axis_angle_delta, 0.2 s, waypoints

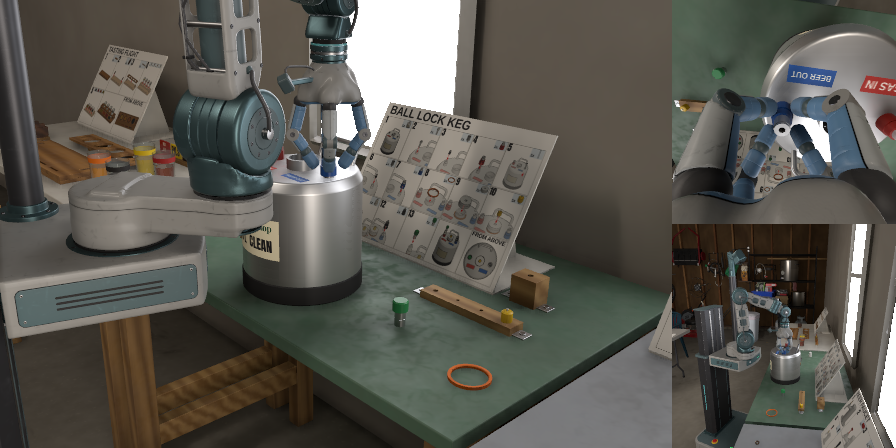R 405 55 245, 0 0 -100, 37 93 0, 29, tips 0 -24 157, 24 0 157, 0 24 157, -25 0 157. Base. Camera -64 -1020 554, 39 86 -34, 91 -41 1

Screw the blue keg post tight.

position: 0.0 0.0 0.0; rotation: 0.00 0.00 1.00 28.5; gripper: 2.9; thumb: 0.0 0.0 0.1; index: 0.0 0.0 0.0; middle: 0.0 0.0 0.0; ring: 0.0 0.0 0.0
